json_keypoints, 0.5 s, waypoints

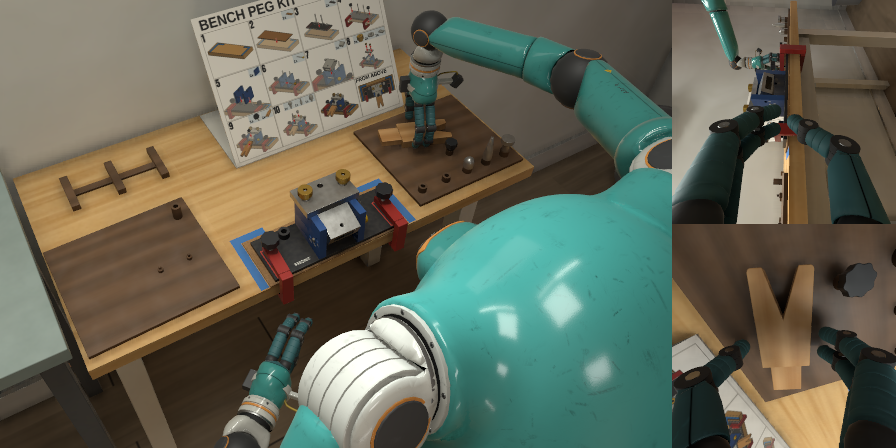R 611 -305 36, 0 0 -100, -93 36 0, 76, tips 0 -47 146, 12 46 147, -12 46 147. L 319 148 13, 61 -80 1, 2 0 -100, 6, tips 0 12 145, 12 -11 147, -12 -11 147. Base. Camera -182 425 934, 54 -37 -75, -53 -85 3
{"right": {"points": [611.2, -305.4, 156.0, 655.5, -322.7, 35.8, 565.8, -288.1, 36.2], "thumb": [0.0, -47.4, 145.8], "index": [11.5, 45.9, 146.6], "middle": [-11.5, 45.9, 146.9]}, "left": {"points": [246.6, 243.6, 11.4, 319.5, 148.2, -0.6, 319.1, 148.1, 25.6], "thumb": [0.0, 12.2, 145.4], "index": [11.5, -11.2, 146.5], "middle": [-11.5, -10.8, 146.8]}, "base": [0.0, 0.0, 0.000]}

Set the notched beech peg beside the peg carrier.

{"right": {"points": [611.3, -306.6, 144.9, 653.6, -321.8, 24.6, 567.9, -289.5, 25.2], "thumb": [0.0, -43.3, 145.8], "index": [11.5, 41.9, 146.6], "middle": [-11.5, 41.9, 146.9]}, "left": {"points": [246.6, 243.7, 11.5, 319.5, 148.2, -0.7, 319.0, 148.1, 25.8], "thumb": [0.0, 12.0, 145.5], "index": [11.5, -11.5, 146.6], "middle": [-11.5, -11.1, 146.9]}, "base": [-0.1, 0.0, 0.000]}
